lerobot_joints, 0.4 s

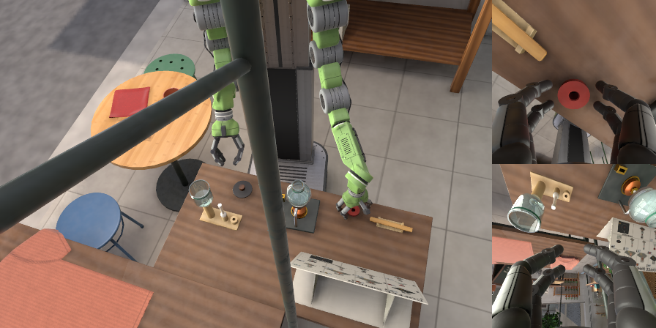R joints -15 -20 46 112 132 126 50, 500 -99 1101, 59 9 -80, -17 99 -1, 30, tips 19 -23 147, 18 23 147, -18 22 146, -18 -23 146. L joints 21 1 31 47 151 95 -110, 473 350 765, 0 0 -100, 50 -86 0, 65, tips 19 40 147, 18 -41 147, -18 -41 147, -18 41 147. Torso joints 811. Base. Camera 1244 255 2273, -52 -21 -83, -18 98 -13
{"right_j1.pos": -15.3, "right_j2.pos": -20.4, "right_j3.pos": 45.9, "right_j4.pos": 111.8, "right_j5.pos": 132.0, "right_j6.pos": 125.5, "right_j7.pos": 49.6, "right_grip.pos": 24, "right_thumb_x.pos": 18.6, "right_thumb_y.pos": -23.1, "right_thumb_z.pos": 146.5, "right_index_x.pos": 18.4, "right_index_y.pos": 22.9, "right_index_z.pos": 146.7, "right_middle_x.pos": -18.4, "right_middle_y.pos": 22.2, "right_middle_z.pos": 146.3, "right_ring_x.pos": -18.4, "right_ring_y.pos": -22.6, "right_ring_z.pos": 146.4, "left_j1.pos": 21.2, "left_j2.pos": 1.4, "left_j3.pos": 31.5, "left_j4.pos": 46.9, "left_j5.pos": 151.2, "left_j6.pos": 95.3, "left_j7.pos": -109.7, "left_grip.pos": 52, "left_thumb_x.pos": 18.9, "left_thumb_y.pos": 40.3, "left_thumb_z.pos": 146.6, "left_index_x.pos": 18.4, "left_index_y.pos": -40.8, "left_index_z.pos": 146.5, "left_middle_x.pos": -18.4, "left_middle_y.pos": -40.8, "left_middle_z.pos": 146.7, "left_ring_x.pos": -18.4, "left_ring_y.pos": 41.0, "left_ring_z.pos": 146.8, "t1.pos": 810.6, "forward.pos": 0.0, "left.pos": 0.0, "turn_left.pos": 0.0}

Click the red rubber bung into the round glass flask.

{"right_j1.pos": -15.3, "right_j2.pos": -20.4, "right_j3.pos": 45.9, "right_j4.pos": 111.8, "right_j5.pos": 132.0, "right_j6.pos": 125.5, "right_j7.pos": 49.6, "right_grip.pos": 24, "right_thumb_x.pos": 18.6, "right_thumb_y.pos": -23.2, "right_thumb_z.pos": 146.5, "right_index_x.pos": 18.4, "right_index_y.pos": 22.9, "right_index_z.pos": 146.6, "right_middle_x.pos": -18.4, "right_middle_y.pos": 22.5, "right_middle_z.pos": 146.3, "right_ring_x.pos": -18.4, "right_ring_y.pos": -22.9, "right_ring_z.pos": 146.5, "left_j1.pos": 21.2, "left_j2.pos": 1.4, "left_j3.pos": 31.5, "left_j4.pos": 47.0, "left_j5.pos": 151.2, "left_j6.pos": 95.3, "left_j7.pos": -109.7, "left_grip.pos": 29, "left_thumb_x.pos": 18.9, "left_thumb_y.pos": 25.0, "left_thumb_z.pos": 146.7, "left_index_x.pos": 18.4, "left_index_y.pos": -26.0, "left_index_z.pos": 146.6, "left_middle_x.pos": -18.4, "left_middle_y.pos": -26.0, "left_middle_z.pos": 146.7, "left_ring_x.pos": -18.4, "left_ring_y.pos": 26.2, "left_ring_z.pos": 146.8, "t1.pos": 810.6, "forward.pos": 0.2, "left.pos": -0.2, "turn_left.pos": 0.0}
